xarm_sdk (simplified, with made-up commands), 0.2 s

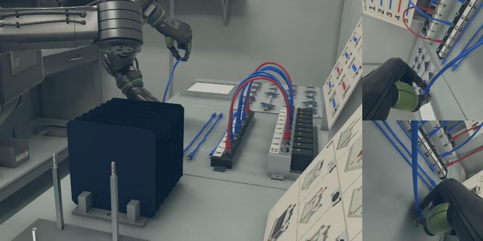R 404 12 23, -8 -27 -96, 96 -27 0, 3, tips 15 33 124, 16 60 125, 6 43 74, -10 40 66, -21 39 60. L 482 294 196, 15 54 -83, -96 27 0, 0, tips 15 -37 125, 16 -58 126, 7 -45 63, -10 -43 56, -22 -42 51. Base. Camera 475 -964 391, 1 95 -31, 100 0 2
right.set_servo_cartesian([404.3, 11.9, 22.9, 180.0, 16.3, 74.2])
right.set_gripper_position(29)
right.move_thumb(15.2, 33.1, 123.8)
right.move_index(15.7, 59.6, 125.2)
right.move_middle(6.4, 43.3, 73.7)
right.move_ring(-9.7, 40.0, 65.8)
right.move_little(-20.9, 38.9, 59.9)
left.set_servo_cartesian([481.7, 294.1, 196.3, 179.7, 33.9, -106.1])
left.set_gripper_position(0)
left.move_thumb(14.6, -37.1, 124.6)
left.move_index(15.7, -58.0, 126.0)
left.move_middle(6.7, -45.0, 62.8)
left.move_ring(-10.1, -42.7, 55.7)
left.move_little(-21.8, -41.7, 50.8)
base.move(0.0, 0.0, 0.0)

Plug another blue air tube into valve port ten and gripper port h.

right.set_gripper_position(4)
right.move_thumb(15.2, 35.4, 123.9)
right.move_index(16.7, 55.6, 125.2)
right.move_middle(6.3, 43.4, 73.3)
right.move_ring(-9.8, 39.9, 65.8)
right.move_little(-20.7, 39.0, 60.0)
left.set_servo_cartesian([481.5, 294.2, 196.4, 179.7, 33.9, -106.1])
left.move_thumb(15.6, -48.9, 120.7)
left.move_index(17.8, -45.7, 121.8)
left.move_middle(6.7, -45.0, 62.7)
left.move_ring(-10.2, -42.8, 55.5)
left.move_little(-21.1, -40.8, 51.5)
